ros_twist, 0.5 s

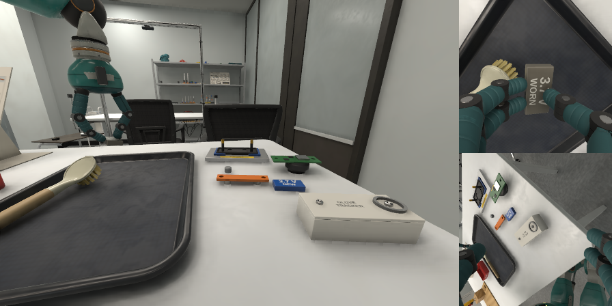R 436 -257 960, 23 60 -77, -27 -72 -64, 109, tips 0 -64 145, 12 63 146, -12 62 147. L 420 431 853, -1 0 -100, 95 -32 -1, 17, tips 0 17 144, 12 -17 147, -12 -17 146. Base. Head 22 17. Camera 178 36 922, 88 36 -29, 38 -92 0

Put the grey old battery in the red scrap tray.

right_twist: {linear: {x: 0.000, y: 0.000, z: 0.000}, angular: {x: 0.00, y: 0.00, z: 0.00}}
right_gripper: {position: 0.110}
right_thumb: {thumb_x: 0.000, thumb_y: 0.000, thumb_z: 0.000}
right_index: {index_x: 0.000, index_y: 0.000, index_z: 0.000}
right_middle: {middle_x: 0.000, middle_y: 0.000, middle_z: 0.000}
left_twist: {linear: {x: -0.123, y: 0.106, z: -0.001}, angular: {x: 0.00, y: -0.01, z: -0.36}}
left_gripper: {position: 0.001}
left_thumb: {thumb_x: 0.000, thumb_y: 0.005, thumb_z: 0.002}
left_index: {index_x: 0.000, index_y: -0.002, index_z: 0.001}
left_middle: {middle_x: 0.000, middle_y: -0.003, middle_z: 0.001}
cmd_vel: {linear: {x: 0.000, y: 0.000}, angular: {z: 0.000}}
head: {pan: 0.00, tilt: 0.00}
